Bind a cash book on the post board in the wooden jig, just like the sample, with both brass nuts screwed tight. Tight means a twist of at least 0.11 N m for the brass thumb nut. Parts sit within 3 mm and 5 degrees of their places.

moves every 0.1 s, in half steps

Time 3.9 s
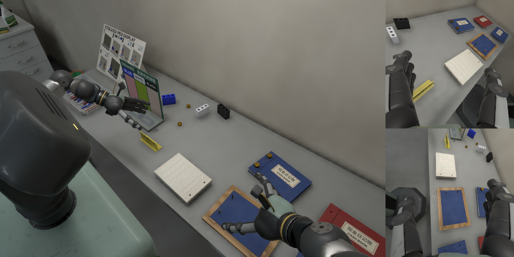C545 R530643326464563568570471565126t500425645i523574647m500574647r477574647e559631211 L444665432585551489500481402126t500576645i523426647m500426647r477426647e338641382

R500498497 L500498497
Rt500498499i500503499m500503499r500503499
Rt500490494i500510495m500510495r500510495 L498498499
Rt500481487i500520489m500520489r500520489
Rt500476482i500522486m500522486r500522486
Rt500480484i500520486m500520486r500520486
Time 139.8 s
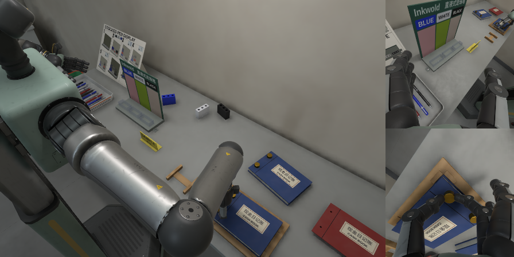C545 R519711358500600500488500599016t500482644i523578645m500515646r477577645e493609296 L359659507585551490496487401126t500576645i523426647m500426647r477426647e267642451

R498498499500494500500m500501500
R498498499500494500500
R498498499500494500500t500499500
R498498499500486500500m500500499
R500498500500448500500t500495500i500502499m500505500r500502499
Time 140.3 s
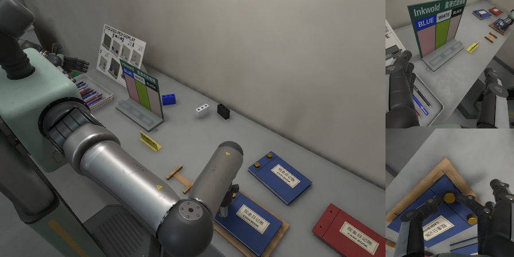C545 R519710358500600500476500597020t500480645i523578645m500518646r477577645e493609296 L359659507585551490496487401126t500576645i523426647m500426647r477426647e267642451

R500496500500408500500t500491500i500512494m500510500r500513493
R497496500501388498500t500492500i500517491r500514492
R497496500503384500500t500495500i500516490r500514492
R498498499502384501500i500512491r500513491
R498498499500384500500i500509493r500511492
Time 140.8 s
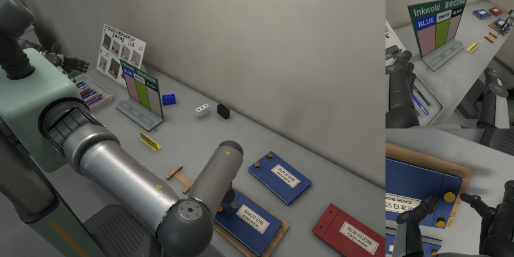C545 R519710358499600500404499529038t500472645i523597634m500527646r477596635e493609296 L359659507585551490496487401126t500576645i523426647m500426647r477426647e267642451

R498496499500384500500i500507495r500508494
R498496499501392498500
R498504499501432498500i500501499
R497510497500478500500r500501499
R498508499i500502498
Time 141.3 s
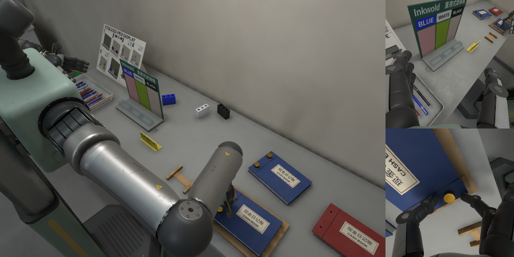C545 R519711358500600500405500468038t500472644i523601631m500527646r477601631e493609296 L359659507585551490496487401126t500576645i523426647m500426647r477426647e267642451

hold
Rr500502498
Rt500499501
Rt500500501i500502498m500499501
R498498499t500504501m500496501
Rt500507500m500492500r500502498
R498498499t500511500m500490500
Rt500505499m500493498
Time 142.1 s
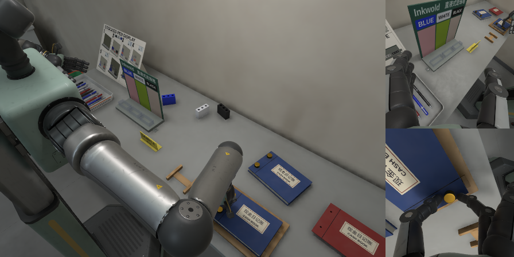C545 R519711358500600500405500468023t500479645i523600632m500519647r477600631e493609296 L359659507585551490496487401126t500576645i523426647m500426647r477426647e267642451

Rt500514495i500499500m500480492r500499500
Rt500522490i500497503m500469484r500496503
Rt500524489i500494504m500468483r500494505
Rt500522490i500495504r500495504
Ri500494504r500496502
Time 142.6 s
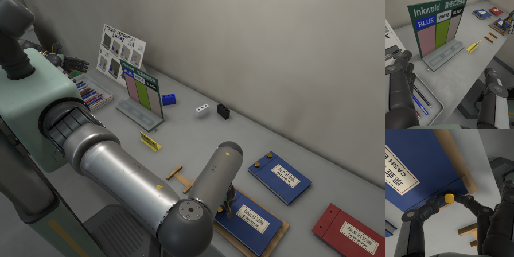C545 R519711358500600500405500468015t500482644i523594637m500515645r477592638e493609296 L359659507585551490496487401126t500576645i523426647m500426647r477426647e267642451

Ri500493504r500497502
Ri500495503r500497502
Ri500494504r500494503
Ri500493504r500496503
Ri500495503r500497502
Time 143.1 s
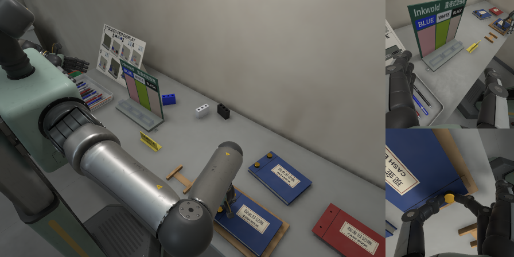C545 R519711358500600500405500468015t500482644i523583643m500515645r477587641e493609296 L359659507585551490496487401126t500576645i523426647m500426647r477426647e267642451

Ri500498501r500497502
Ri500499500r500500499
hold
Ri500498501r500499500
Ri500497501r500495502
R500498500500502500500
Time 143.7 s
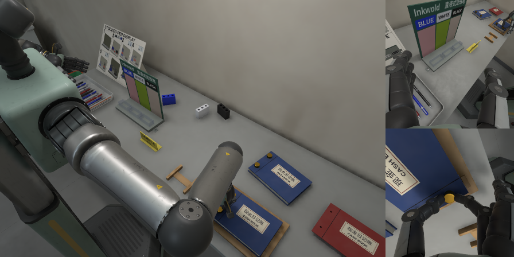C545 R519711358500600500405500468015t500482644i523581644m500515645r477584642e493609296 L359659507585551490496487401126t500576645i523426647m500426647r477426647e267642451

R500498500500514500500r500495503
R498496499500528500500
R498496499500536500500
R498498499500538500500
R497498500500538500500
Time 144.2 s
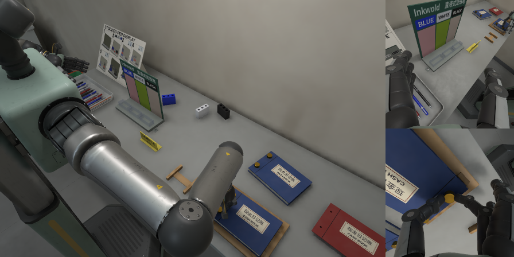C545 R519711358499600500400500492015t500482644i523578645m500515645r477579645e493609296 L359659507585552490496487401126t500576645i523426647m500426647r477426647e267642451

R497498500500534500500
R497498500500522500500
hold
R498498499
hold
R498498499500504500500
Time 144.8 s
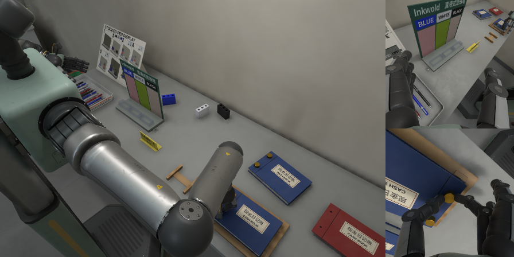C545 R519711358499600500400499508015t500482644i523578645m500515645r477579645e493609296 L359659507585551490496487401126t500576645i523426647m500426647r477426647e267642451

R498498499500520500500
R498498499500538500500
R498498499498546499500
R498498499498544499500
R500498500500530500500
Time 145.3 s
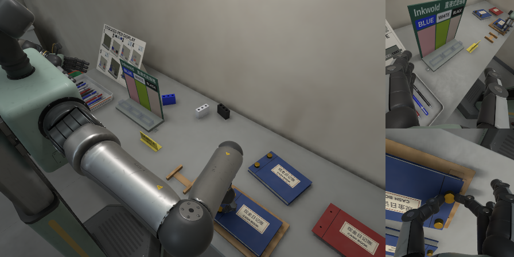C545 R519711358500600500407500538015t500482644i523578645m500515645r477579645e494610296 L359659507585551490496487401126t500576645i523426647m500426647r477426647e267642451

hold
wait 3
R500498503
hold
hold
R500498503501502498500
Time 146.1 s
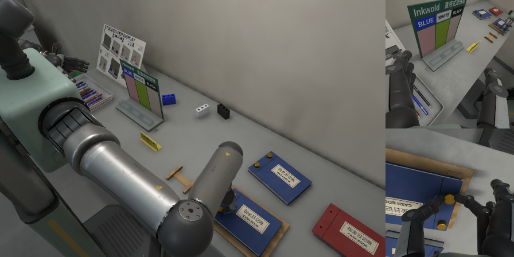C545 R519711358499600500410499543015t500482644i523578645m500515645r477579645e493610296 L359659507585551490496487401126t500576645i523426647m500426647r477426647e267642451

R500498503501514498500
R500498503500528500500
R502498504500536500500
R502498504501536498500
R503498505501522498500
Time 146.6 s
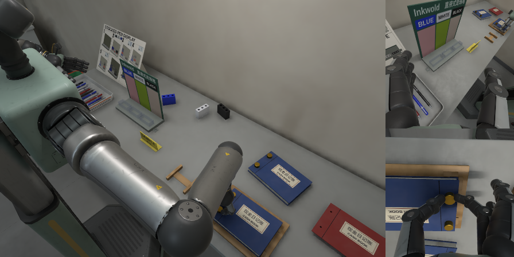C545 R518711357500600500422500563014t500483644i523578645m500515645r477579645e493609296 L358659507585551490496487401126t500576645i523426647m500426647r477426647e267642451

hold
hold
hold
R505500507501498498500t500516493i500499500m500477489r500501499
R505500507501496498500t500505498i500499500m500492497r500501500
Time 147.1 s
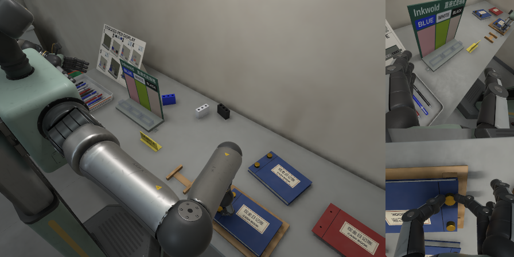C545 R518711357500600499424500565014t500483643i523578645m500515645r477579645e493609296 L358659507585551490496487401126t500576645i523426647m500426647r477426647e267642451

R505498507503494500500t500499500i500501500m500500501r500500501
R505494507i500501500m500501500r500499500
R505474507501498498500t500499500
R503458505m500500499r500501499
R508466509500500500500t500497500i500505497m500503500r500505497
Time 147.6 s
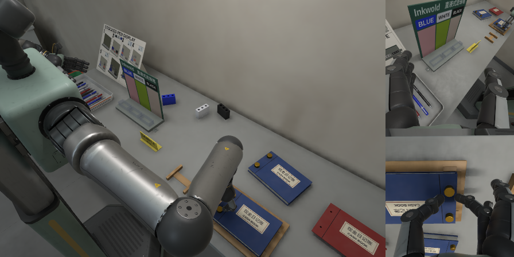C545 R519705359500600500423500563018t500481644i523579645m500517645r477575648e493607296 L359659507585551490496487401126t500576645i523426647m500426647r477426647e267642451

R515484516500502500500t500492501i500514492m500508501r500521487
R520496520500504500500t500491501i500517490m500509501r500518489
R521498521500504500500i500516490r500520486
R520498520500504500500i500511492m500504501r500513490e514534520
R517498520500504500500i500507494e514522520
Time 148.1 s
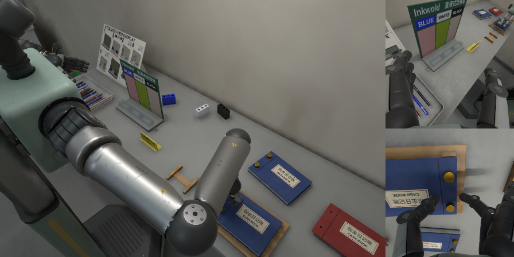C545 R525704364500600501425499566035t500473645i523600632m500526646r477596635e496616300 L359659507585552490496487401126t500576645i523426647m500426647r477426647e267642451

R517498520500504500500r500507494e517510523
R524504527500506500500i500503497m500501500e523510534
R538510539498508499500i500503498r500504496e528514544
R535520536498506499500e527516545
R518528519i500503497e514512526
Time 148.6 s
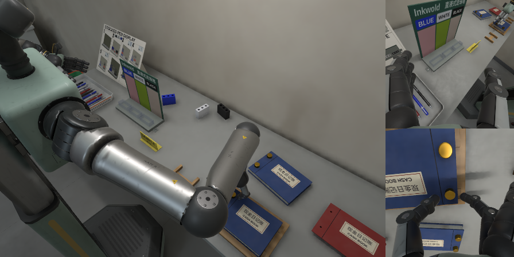C545 R532707373499600500428500570037t500472645i523601631m500527647r477599632e502619309 L359659507585552490496487401126t500576645i523426647m500426647r477426647e267642450

R503528503501502498500r500503498
R498520499
R497510497r500504496
Rr500502498
hold
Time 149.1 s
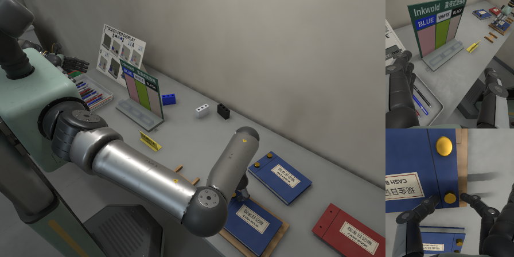C545 R533711373500600500429500570037t500472644i523603629m500527647r477602629e502621310 L358659507585551490496487401126t500576645i523426647m500426647r477426647e267642450

Rt500499501
R498504499
R498500499
R499494502t500498501
R499494502
R499500502t500499500
R498506499
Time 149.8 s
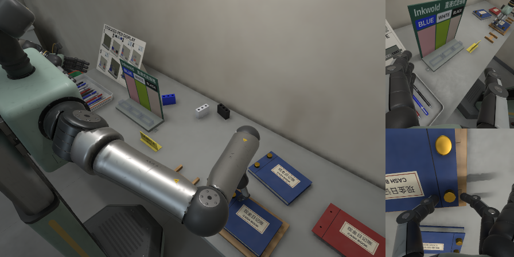C545 R533710373500600500429500570038t500471645i523603629m500527647r477602629e502621310 L359659507585552490496487401126t500576645i523426647m500426647r477426647e267642451

R498504499t500501499
hold
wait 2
R497500500t500502500m500497500
R497498500t500506500m500493500
Rt500509500m500490500
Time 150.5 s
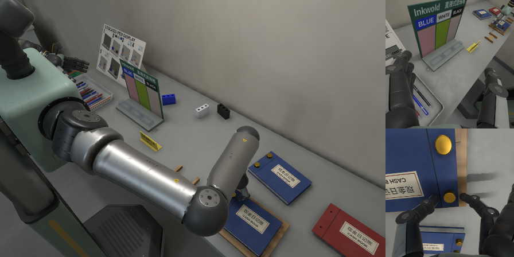C545 R533711373500600500429500570034t500472645i523603629m500524647r477602629e502621310 L359659507585551490496487401126t500576645i523426647m500426647r477426647e267642451

R498498499t500511500m500495500
Rt500504500m500495500
Rt500504500m500496500
Rt500501500m500496499
Rt500509497i500496503m500485494r500497503
Rt500518493i500494505m500473487r500494505
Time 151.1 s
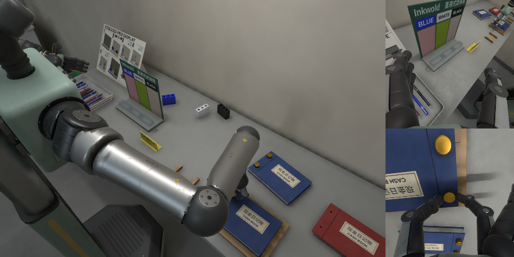C545 R533711373500600500429500570018t500480645i523602630m500516646r477602629e502621310 L359659507585551490496487401126t500576645i523426647m500426647r477426647e267642450

Rt500522490i500494505m500469483r500494505
Rt500516493i500494505m500478489r500494505
Rt500509497i500494505m500487495r500494505
Rt500506498i500493505m500490496r500493505
Ri500493504r500493505
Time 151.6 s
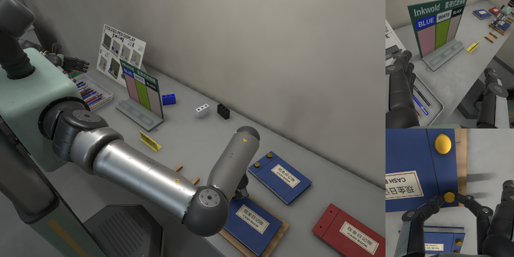C545 R533711373500600500429500570016t500482644i523593637m500515646r477593637e502621310 L359659507585551490496487401126t500576645i523426647m500426647r477426647e267642450

Ri500493504
Ri500493504r500496503
Ri500493504r500498501
Ri500493504r500499500
hold
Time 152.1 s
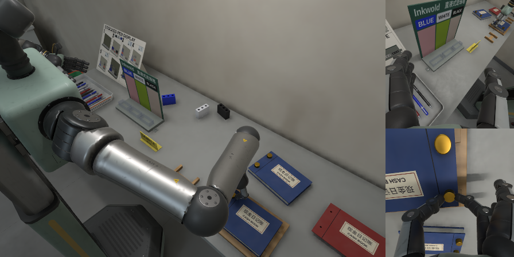C545 R533711373500600500429500570016t500482644i523582643m500516646r477587641e502621310 L359659507585551490496487401126t500576645i523426647m500426647r477426647e267642450

R498498499500502500500i500496502r500498501
R498498499500516500500r500495503
R498498499500530500500
R498498499500538500500
R498498499500540500500
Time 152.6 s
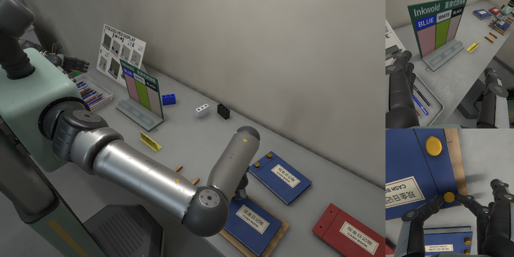C545 R533711373500600500443500582016t500482644i523578645m500515646r477582644e502621310 L359659507585551490496487401126t500576645i523426647m500426647r477426647e267642450

R498498499500540500500
R498498499500538500500
R497498500500538500500
R497498500500536500500
R497498500500522500500
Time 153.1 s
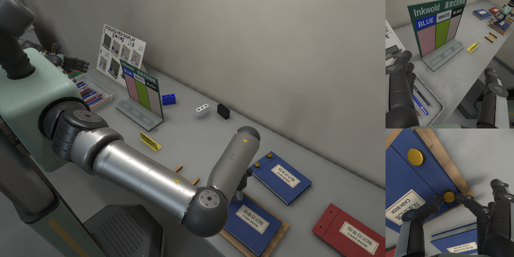C545 R533711373500600500476500597016t500481644i523578645m500515646r477582644e502621310 L359659507585551490496487401126t500576645i523426647m500426647r477426647e267642450

R498498499500508500500
hold
hold
R498498499500518500500t500508497
R498498499500536500500
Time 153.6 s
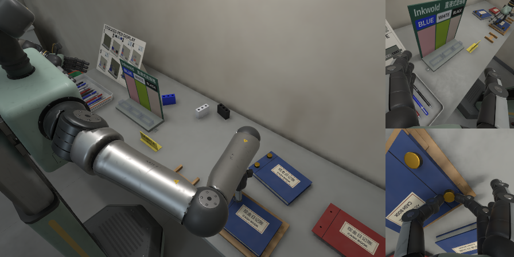C545 R533711373500600500485500599016t500481644i523578645m500515646r477582644e502621310 L359659507585551490496487401126t500576645i523426647m500426647r477426647e267642450

R498498499500544500500
R497498500500546500500
R499498502498544499500
R499498502498542499500
R499498502500526500500t500510496m500487495
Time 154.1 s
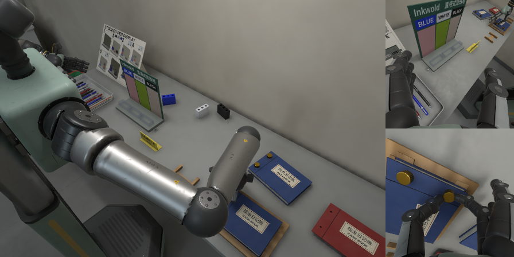C545 R533711373500600500526500597016t500481644i523578645m500515646r477582644e502622310 L359659507585551490496487401126t500576645i523426647m500426647r477426647e267642450

Rt500513494m500483493
Rt500516493m500480491
Rt500517492m500477489
Rt500519491m500474487
R497498500501502498500t500520490m500473486
R497498500500518500500t500520491
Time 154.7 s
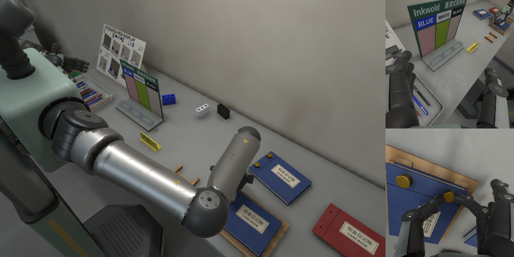C545 R533711373500600500530500595014t500482644i523578645m500514645r477582644e502622310 L359659507585552490496487401126t500576645i523426647m500426647r477426647e267642450

R497496500500532500500
R496496502500540500500
R497498503500542500500
R497498503500542500500
R497496503500540500500
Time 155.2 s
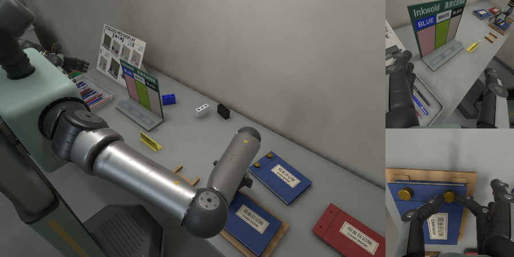C545 R533711372499600500562500579014t500482644i523578645m500514645r477582644e502622310 L359659507585552490496487401126t500576645i523426647m500426647r477426647e267642450

R497496503500540500500
R497496503501542498500
R497496503501542498500
R499496504500538500500
R499498504500524500500
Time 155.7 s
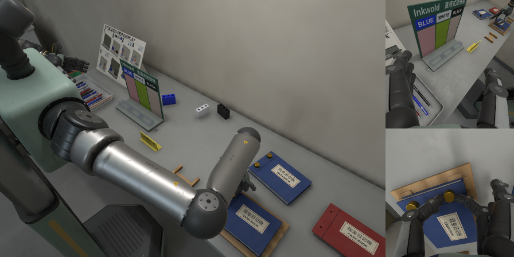C545 R533711372499600500587500550014t500482644i523578645m500514645r477582644e502622310 L359659507585552490496487401126t500576645i523426647m500426647r477426647e267642451

hold
hold
R497496503500496500500t500515494m500479491
R497496503500494500500t500505498m500492497
R497496503501492498500t500499500m500499500
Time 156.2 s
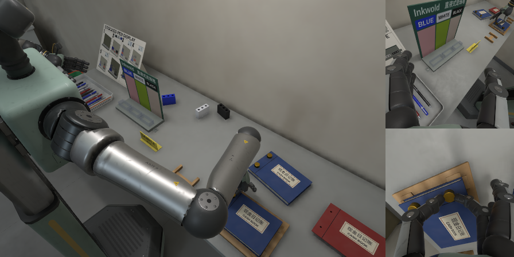C545 R533711372500600500588501548015t500482644i523578645m500515646r477582644e502623310 L359659507585552490496487401126t500576645i523426647m500426647r477426647e267642451

R497496503501492498500m500501500
R497498503500492500500
R499498502500486500500t500500499m500501500
R499498502500456500500t500498499m500502499
R498496499500422500500t500493500i500508496m500508500r500507496e503492503
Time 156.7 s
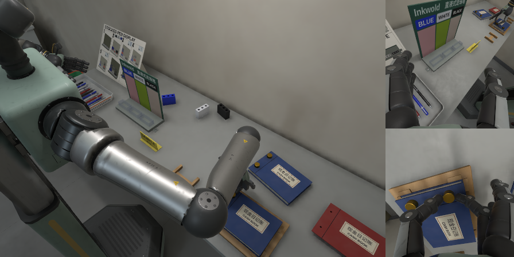C545 R533711373500600500577500563021t500479644i523578645m500517646r477582644e502623310 L359659507585551490496487401126t500576645i523426647m500426647r477426647e267642451

R498496499500408500500t500490500i500514492m500509500r500512493
R498496499502402501500t500492501i500518488r500512492
R498498499502404501500t500497501i500513491m500504501r500509493
R498496499500404500500i500511492r500508494
R498496499500404500500r500508493
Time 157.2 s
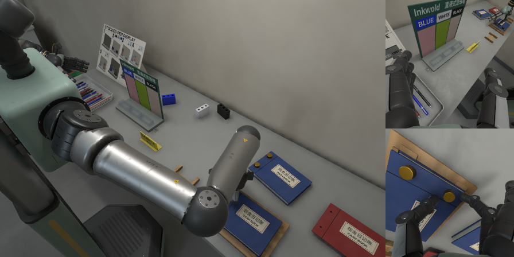C545 R533710373500600500500500600038t500471645i523598633m500526647r477596635e502621310 L359659507585551490496487401126t500576645i523426647m500426647r477426647e267642450

R497498500500402500500i500505496r500506495
R498498499500404500500
R498498499500410500500
R498502499500444500500r500504496
R498508499
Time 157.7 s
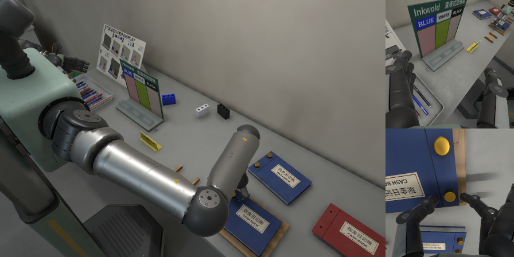C545 R533710373500600500429500571038t500471645i523602629m500527647r477599632e502621310 L359659507585551490496487401126t500576645i523426647m500426647r477426647e267642450

R498508499
hold
R498502499502500501500
hold
hold
R498500499t500501500m500498500r500503497
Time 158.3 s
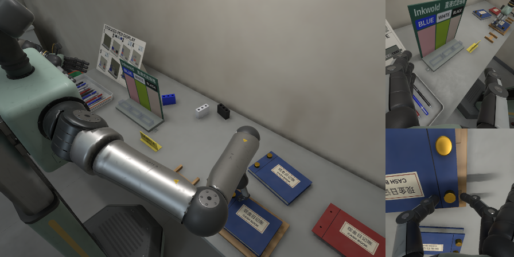C545 R533711373500600500428500570037t500472645i523602629m500527647r477599632e502622310 L359659507585551490496487401126t500576645i523426647m500426647r477426647e267642451

R498498499t500505500m500494500
Rt500508500m500491500
Rt500511500m500494500
Rt500505500m500494500
Rt500505500m500495500
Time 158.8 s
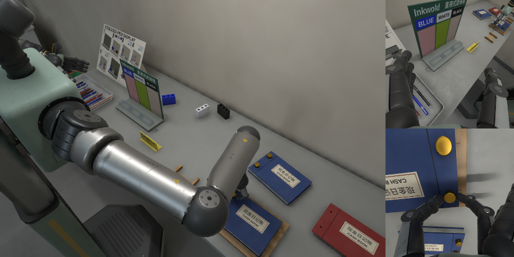C545 R532710373499600500429499570020t500480645i523602629m500518647r477599633e502621310 L359659507585551490496487401126t500576645i523426647m500426647r477426647e267642450

Rt500502499m500495498
Rt500511496i500497502m500483493r500502498
Rt500518492i500494505m500471485r500499501
R498498499t500520491i500494505m500470484r500496504
Rt500514494i500494505m500478490r500494505
Rt500508498i500494505m500487496r500493505
Ri500493505r500493504
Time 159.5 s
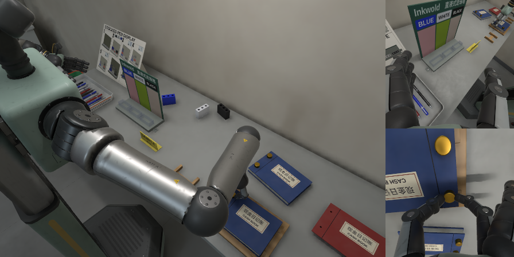C545 R532711373499600500429499570016t500482644i523595636m500516646r477592638e502621310 L359659507585551490496487401126t500576645i523426647m500426647r477426647e267642450

Ri500493504m500487495r500495503
Ri500495503r500495503
Rt500508497i500494504m500488495r500494503
Rt500507498i500493504m500489496
Ri500495503r500496502
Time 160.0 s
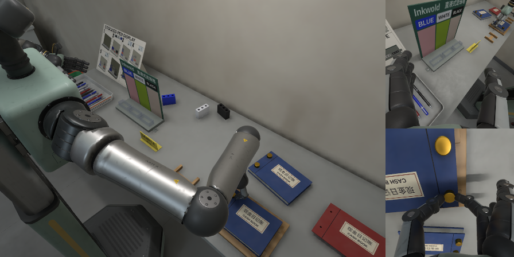C545 R532710373499600500429499570016t500482645i523585642m500516646r477583643e502621310 L359659507585551490496487401126t500576645i523426647m500426647r477426647e267642450

Ri500498501m500490496r500496502
R498498499500502500500t500506498i500498501r500496502
R498500499500518500500
R498500499500534500500m500491497r500498501
R498498499498542499500
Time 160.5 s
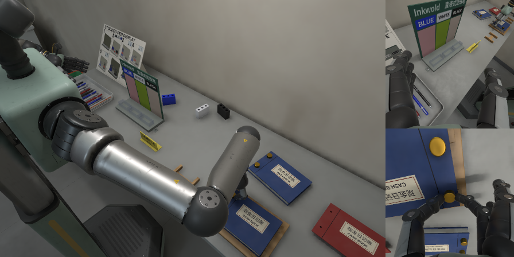C545 R532711373499600500438499579017t500482645i523581644m500516646r477579645e502622310 L359659507585551490496487401126t500576645i523426647m500426647r477426647e267642450

R498498499498542499500i500499500
R498500499500542500500
R498498499501540498500
R498498499501524498500i500498501
Rt500507497m500489496
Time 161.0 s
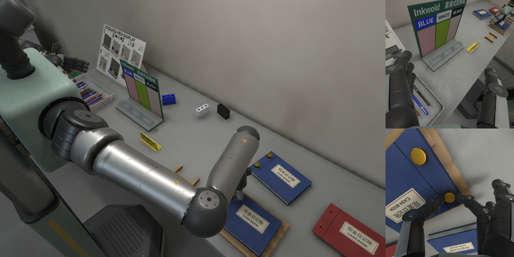C545 R532710373500600500469500595017t500482645i523580644m500516646r477578645e502622310 L359659507585551490496487401126t500576645i523426647m500426647r477426647e267642450

hold
R498500499500500500500t500508497m500488496
R498498499500504500500t500511496m500484494
R498498499500518500500t500513495m500480492
R498498499500532500500t500514494m500479491
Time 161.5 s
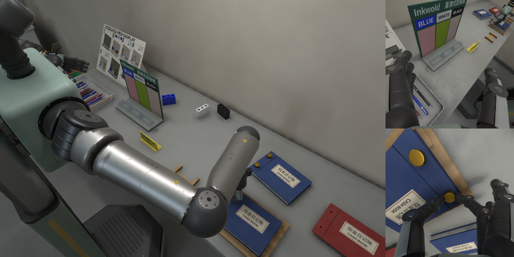C545 R533710373500600500475500597016t500482644i523578645m500516646r477578645e502622310 L359659507585551490496487401126t500576645i523426647m500426647r477426647e267642450

R498498499500540500500m500479491
R498500499500542500500
R498498499500542500500e502496501
R497498500500542500500
R496498499500542500500t500515494i500499500m500478490
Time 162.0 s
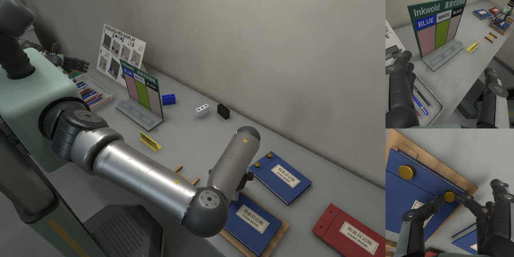C545 R533711373500600500513500599015t500482644i523578645m500515646r477578645e502621310 L359659507585552490496487401126t500576645i523426647m500426647r477426647e267642450

R496498499500542500500m500479491
R494498500500540500500t500514494
R496498502500538500500
R496498502500524500500
hold
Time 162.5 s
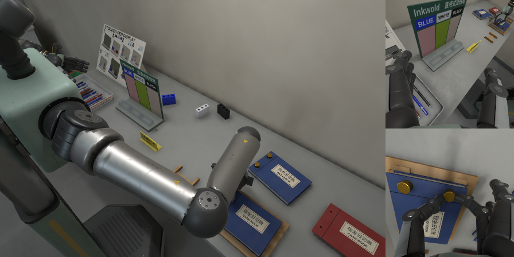C545 R533711372500600500545500589015t500483644i523577645m500515646r477578645e502622310 L359659507585552490496487401126t500576645i523426647m500426647r477426647e267642450

Rt500513495m500480492
hold
Rt500510496m500485494
R495498503500498500500t500503499m500495498
R495498503500496500500t500499500m500501500
R495498503502494501500
R496498502502492501500
